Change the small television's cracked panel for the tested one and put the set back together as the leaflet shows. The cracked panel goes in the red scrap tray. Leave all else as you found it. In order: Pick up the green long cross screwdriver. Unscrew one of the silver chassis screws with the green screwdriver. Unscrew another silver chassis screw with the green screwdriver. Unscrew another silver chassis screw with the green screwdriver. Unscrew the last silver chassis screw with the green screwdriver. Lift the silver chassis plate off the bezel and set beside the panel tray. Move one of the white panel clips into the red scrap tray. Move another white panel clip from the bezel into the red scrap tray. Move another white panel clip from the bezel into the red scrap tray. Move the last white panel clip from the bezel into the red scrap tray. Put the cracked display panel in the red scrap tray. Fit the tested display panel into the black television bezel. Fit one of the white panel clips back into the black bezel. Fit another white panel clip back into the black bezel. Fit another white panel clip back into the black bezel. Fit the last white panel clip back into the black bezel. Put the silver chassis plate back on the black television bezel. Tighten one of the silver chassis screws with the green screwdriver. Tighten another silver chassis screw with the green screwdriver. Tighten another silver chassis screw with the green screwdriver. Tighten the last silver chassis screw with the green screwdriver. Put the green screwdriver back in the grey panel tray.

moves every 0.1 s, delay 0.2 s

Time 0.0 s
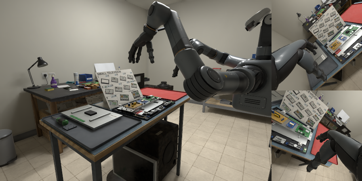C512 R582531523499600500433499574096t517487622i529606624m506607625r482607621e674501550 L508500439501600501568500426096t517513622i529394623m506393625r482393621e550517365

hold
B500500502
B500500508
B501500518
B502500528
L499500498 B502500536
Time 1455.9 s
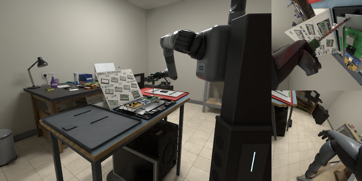C512 R744543535499600501481499598096t517474616i531621614m506622615r480622611e737458432 L525544555440515422577486438000t523465594i525456567m506462565r487462559e553471516

L494502506499519500500e481493497
L495502507500519500500e478496495
L495503507500519500500e479497495
L496503507499519501500e478499494
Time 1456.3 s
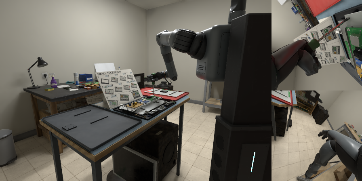C512 R744543535499600501481499598096t517474616i531621614m506622615r480622611e737458432 L522545559420516442557486419000t523465594i525456567m506462565r487462559e546466514

L496504508499519501500e476503493
L496504508499519501500e474505492
L497504508499518501500e474506491
L498503509499518501500e474507490
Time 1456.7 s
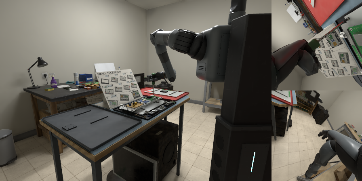C512 R744543535499600501481499598096t517474616i531621614m506622615r480622611e737458432 L520545563407516467531486406000t523465594i525456567m506462565r487462559e536464511

L499503509499519501500e474507488
L499504508500519501500e475508487
L501504508500519501500e475509486
L501504509500519501500e476510485
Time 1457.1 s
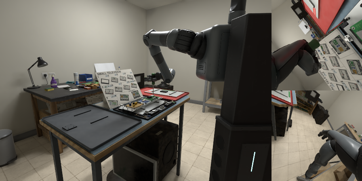C512 R744543535499600501481499598096t517474616i531621614m506622615r480622611e737458432 L519545568402516493505486401000t523465594i525456567m506462565r487462559e524466506

L501504510500519501500e476510483
L502503509500520501500e476510481
L502503508500520502500m500496500r500500501e477510480
L503503507500518502500m500494501e479509481
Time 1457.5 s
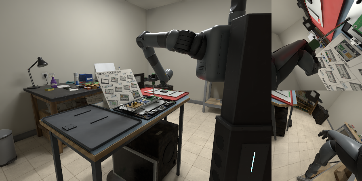C512 R744543535499600501481499598096t517474616i531621614m506622615r480622611e737458432 L519545573404516521477486404000t523465594i525456567m506462565r487462559e513469499

L502503503500511501500m500494502r500500501e488507488
Lm500494501
Lm500497497
Lm500500494r500499500
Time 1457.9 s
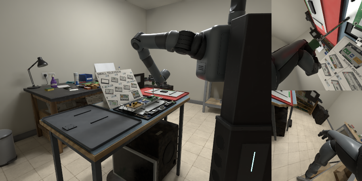C512 R744543535499600501481499598096t517474616i531621614m506622615r480622611e737458432 L520545576410516540458486410000t523464594i525456568m506458568r487463560e505472492

L500503501500501501500
L501503502500506501500m500504496e495503495
L502503504500511500500m500505495r500499500e489505488
L503503506500515500500
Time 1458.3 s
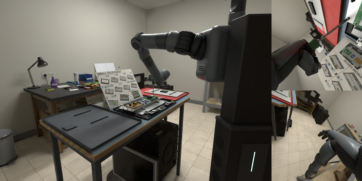C512 R744543535499600501481499598096t517474616i531621614m506622615r480622611e737459432 L520544577410515542456486411000t523464594i525456567m506457568r487463559e505472491

L504503507501518501500m500504495
L506503506501520501500m500503494r500498500e489502484
L506503506500520500500m500502493r500497500e489502484
L505503506500520500500e491500486
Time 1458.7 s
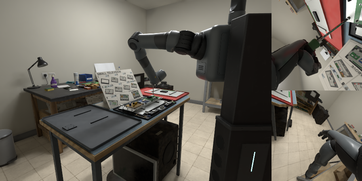C512 R744543535499600501481499598096t517474616i531621614m506622615r480622611e737458432 L523544580422515561437486424000t523465594i525457567m506460567r487463559e500472486

L506502506500520500500
L507503505500520501500
L509503505500519501500
L509503504500519500500
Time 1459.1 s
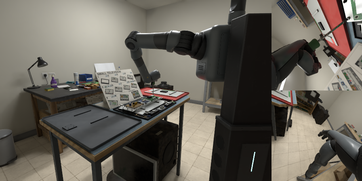C512 R744543535499600501481499598096t517474616i531621614m506622615r480622611e737458432 L526544584443515581418487445000t523465594i525457567m506460567r487463559e496472480

L508503503500520500500
L508504502500520500500
L507504501500519500500e506492508
L508504501500519501500
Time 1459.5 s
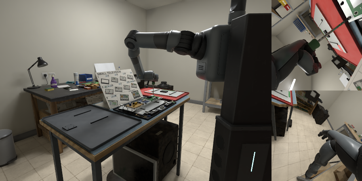C512 R744543535499600501481499598096t517474616i531621614m506622615r480622611e737458432 L531544586469514594405486470000t523465594i525457567m506460567r487463559e495471478

L508504501499520501500
L507504500499520500500
L507503499500519500500
L508503498500519500500e508502512
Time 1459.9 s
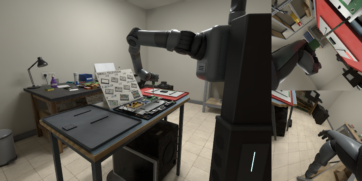C512 R744543535499600501481499598096t517474616i531621614m506622615r480622611e737458432 L536544587497515599401486499000t523465594i525456567m506460567r487463559e498467482

L508503498500519501500e508505512
L507503498501519501500e509506514
L507502497501519500500
L506502496500517500500
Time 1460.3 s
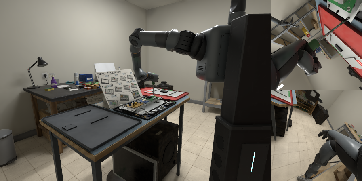C512 R744543535499600501481499598096t517474616i531621614m506622615r480622611e737459432 L541545586524515596405486527000t523465594i525456567m506460567r487463559e502467487

L505502497500514500500
L504502498501508500500
hold
hold
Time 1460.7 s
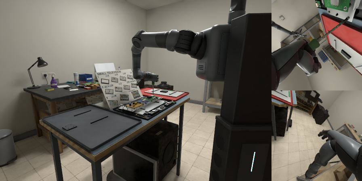C512 R744543535499600501481499598096t517474616i531621614m506622615r480622611e737458432 L545545585545515588413486547000t523465594i525456567m506460567r487463560e506469493

hold
L500500500500500501500
L501498500500499501500
L500495501500498501500
L499493500500496501500
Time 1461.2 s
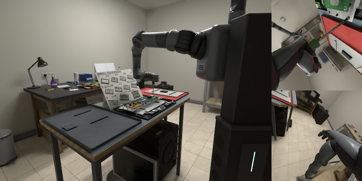C512 R744543535499600501481499598096t517474616i531621614m506622615r480622611e737458432 L545545585546516587414485548000t523465594i525456567m506460567r487463560e507469493

L497495500500491500500
L494497501500485500500
L492499502500482500500
L492499503500482500500
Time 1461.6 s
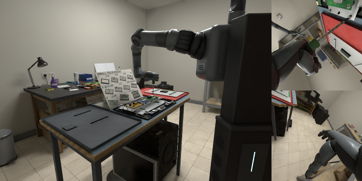C512 R744543536499600501481499598096t517474616i531621614m506622615r480622611e737458432 L544543585539516591410484541000t523465594i525456567m506460567r487463560e505467491

L492499502500482500500
L491499501500482500500
L490499501500482500500
L490499501500482500500
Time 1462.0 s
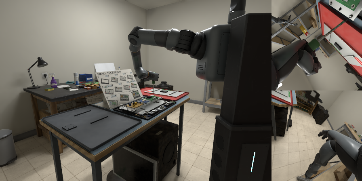C512 R744543536499600501481499598096t517474616i531621614m506622615r480622611e737458432 L539542587513516598402484515000t523465594i525456567m506460567r487463560e500465484

L491499500500482500500
L492500499500482500500
L491499499500482500500
L491499498501482500500
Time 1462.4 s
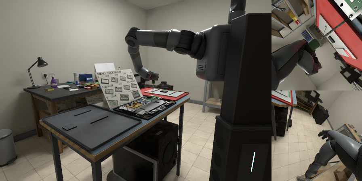C512 R744543535499600501481499598096t517474616i531621614m506622615r480622611e737458432 L534542587485516598402484488000t523465594i525456567m506460567r487462560e496468478

L491499497501481500500
L492500496500481500500e501503502
L492500496500481500500e504501507
L493500496501481500500
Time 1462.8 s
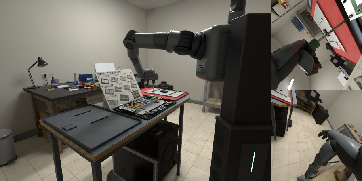C512 R744543535499600501481499598096t517474616i531621614m506622615r480622611e737458432 L529542586459516590409485461000t523465594i525456567m506461567r487462560e494472475

L493501495501481501500
L493501494501481501500
L493500494500481500500
L494498494500481500500
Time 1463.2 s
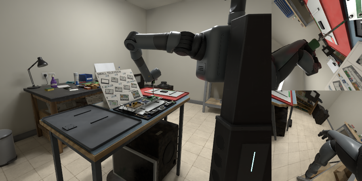C512 R744543535499600501481499598096t517474616i531621614m506622615r480622611e737459432 L525542583436516575423485438000t523465594i525456567m506461567r487462560e495473478

L494498493501481500500
L495499493501482500500
L498499496500489501500e508500512
L500499499500496501500e505498507
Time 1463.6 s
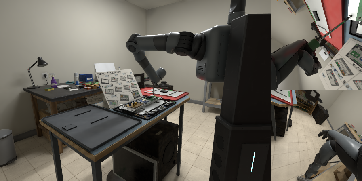C512 R744543535499600501481499598096t517474616i531621614m506622615r480622611e737459432 L521542579418517554443484419000t523465594i525456567m506461567r487462560e498476483

Lm500497497r500501499
Lr500501498
Lr500501497
Lm500498495r500500496
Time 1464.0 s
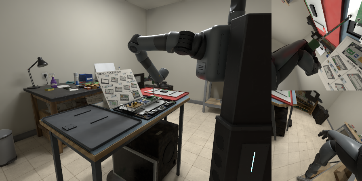C512 R744543536499600501481499598096t517474616i531621614m506622615r480622611e737458432 L520543578413516546452484414000t523465594i525456567m506461567r487462560e500476486

L501499501m500499493r500499496
Lm500500492r500498497
L500499501500500499500
L500499500m500500498r500499500
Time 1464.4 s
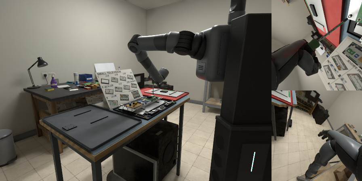C512 R744543535499600501481499598096t517474616i531621614m506622615r480622611e737458432 L521542578413516546452484414000t523465594i525456567m506460567r487464559e500476486

Lm500499497r500498500
Lm500498495r500497500
L499499498500495500500m500499494r500496500
L496499495500488500500m500500492
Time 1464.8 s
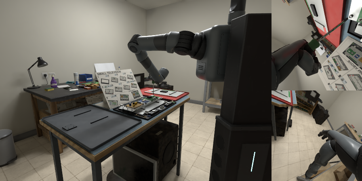C512 R744543535499600501481499598096t517474616i531621614m506622615r480622611e737458432 L521542578413516546452484414000t523465594i525456567m506460567r487463560e500476486

L496500493500483500500m500500492r500497499
L496500493500482500500
L497500492500481500500
L499500491500481500500
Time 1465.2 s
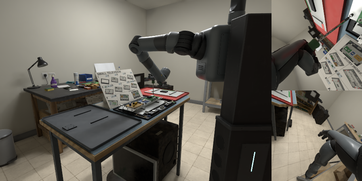C512 R744543535499600501481499598096t517474616i531621614m506622615r480622611e737458432 L519542576407516532465485407000t523465594i525456567m506460567r487462560e502478489

L500500491500481500500
L500499490500481500500e514507514
L500499490500481500500e514507513
L501499491500482500500e514508512
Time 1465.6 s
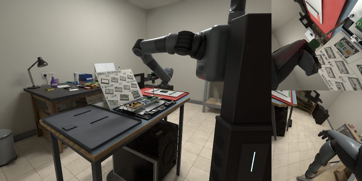C512 R744543535499600501481499598096t517474616i531621614m506622615r480622611e737458432 L518542571401516505492485401000t523465594i525456567m506460567r487462560e507482495

L502500491500482500500
L502500492500481500500
L502501492499481500500
L503501492499482500500e521491516
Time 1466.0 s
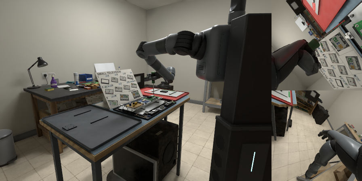C512 R744543536499600501481499598096t517474616i531621614m506622615r480622611e737458432 L519542566404516478520485403000t523465594i525456567m506460567r487462560e513485500

L503501491500482500500e528474521
L504498491501481500500e530472519
Re500496501 L504498491501481499500e529478515
L504499492501482499500e527485512
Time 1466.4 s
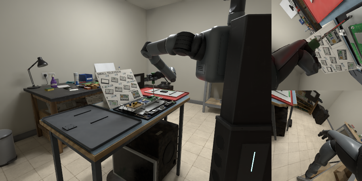C512 R744543535499600500481499598096t517474616i531621614m506622615r480622611e737459432 L520543561414515452546484413000t523465594i525456567m506460567r487462560e522483506

L504499493501482499500e528490512
L506499494500481499500e528494510
L506499495500482500500e529497509
L506501495500482500500e528501507
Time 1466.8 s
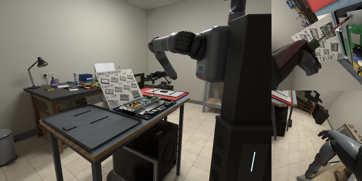C512 R744543535499600501481499598096t517474616i531621614m506622615r480622611e737458432 L523542557431516430569484429000t523465594i525456567m506460567r487462560e535476512

L506500496501483500500e526503506
L505500497501486499500e522504505
L504500497500489499500e518504503
L504500498500492500500e514505502
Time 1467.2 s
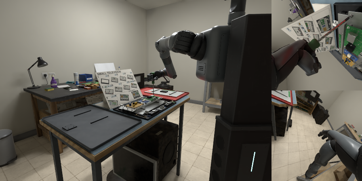C512 R744543536499600501481499598096t517474616i531621614m506622615r480622611e737458432 L526542554452515413585485450000t523465594i525456567m506460567r487461560e547476515

L503499499501495500500e510502502
hold
hold
hold
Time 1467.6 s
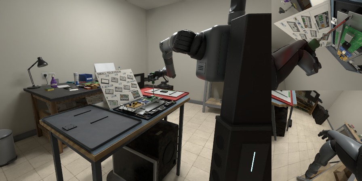C512 R744543536499600501481499598096t517474616i531621614m506622615r480622611e737458432 L529543553464516408591484462000t523465594i525456567m506460567r487461560e553477516

hold
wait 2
L500500499
hold
hold
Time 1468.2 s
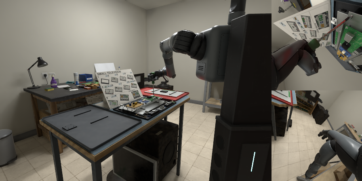C512 R744543536499600501481499598096t517474616i531621614m506622615r480622611e737458432 L529543553464516408591484462000t523464594i525456567m506460567r487461560e553477516

hold
L501500500500499502500
L502499500499499503500e510504501
L502499500499500503500e513502501
L502499500499500503500e511502500
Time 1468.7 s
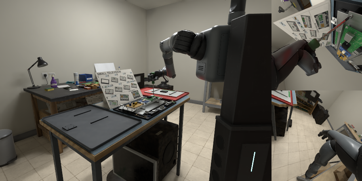C512 R744543535499600501481499598096t517474616i531621614m506622615r480622611e737458432 L529543553465516408592485463000t523464594i525456567m506460567r487461560e554478516

L501500500500500502500
hold
hold
hold
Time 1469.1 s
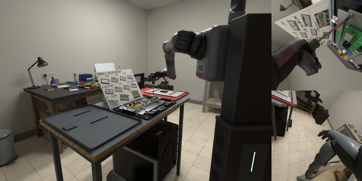C512 R744543535499600501481499598096t517474616i531621614m506622615r480622611e737458432 L530542553465513407592489463000t523464594i525456567m506460567r487461560e558479517

L500501499
L500503498
L500503499
L499503499
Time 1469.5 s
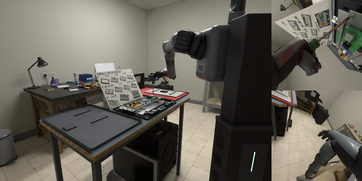C512 R744543536499600501481499598096t517474616i531621614m506622615r480622611e737458432 L530543553464513407592489463000t523465594i525456567m506460567r487461560e558479517

hold
L500502500
hold
hold
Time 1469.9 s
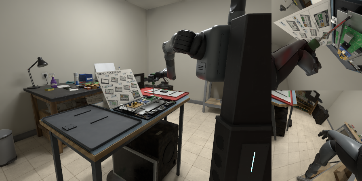C512 R744543536499600501481499598096t517474616i531621614m506622615r480622611e737458432 L529544552464513407592489463000t523465594i525456567m506460567r487461560e558480517

hold
L499501499
L499502500500501501500
L499502500499503500500
L498502501499505500500
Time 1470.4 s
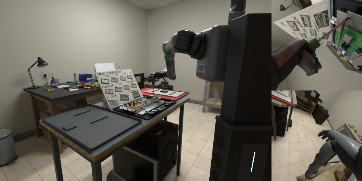C512 R744543535499600501481499598096t517474616i531621614m506622615r480622611e737458432 L529544552464514408592489463000t523465594i525456567m506460567r487461560e558480517

L496502502499507500500
L496503502499509500500
L496502502499510500500e491491499
L496502502499512501500
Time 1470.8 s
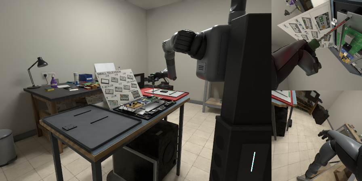C512 R744543535499600501481499598096t517474616i531621614m506622615r480622611e737458432 L528544553457513411589489455000t523465594i525456567m506460567r487461560e558478517

L494502504499515501500
L493502505499517500500e492485498
L493502505499519500500e487486498
L494501506499519501500e488487497
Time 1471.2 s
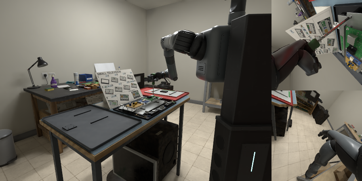C512 R744543535499600501481499598096t517474616i531621614m506622615r480622611e737459432 L525544555440514421578490438000t523465594i525456567m506460567r487461560e555472516

L494501507499519501500e485490497
Re500501499 L495502507499519500500e479494495
L496502507499519500500e475497494
L496502507499519500500e473500493
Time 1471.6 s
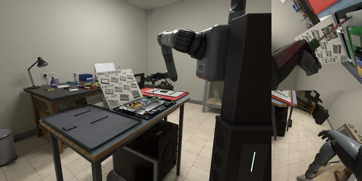C512 R744543535499600501481499598096t517474616i531621614m506622615r480622611e737458432 L522544558420513441558489419000t523465594i525456567m506460567r487461560e549466515

L496502509499519501500e474502493
L496502509500519501500e474503492
L497503509500519501500e473504491
Re500501500 L498503509499519501500e473506490
